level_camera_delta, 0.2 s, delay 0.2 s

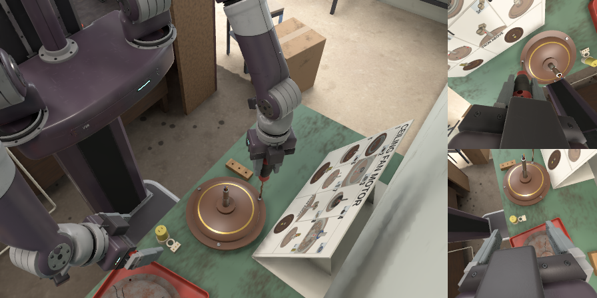R -173 660 272, 39 82 42, 73 0 -68, 94. L 97 660 442, 0 100 0, -98 0 -18, 34. Base. Camera 865, 0 80 60, 100 0 0

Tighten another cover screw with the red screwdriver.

R500500500 L501500501500427500490 B500500500
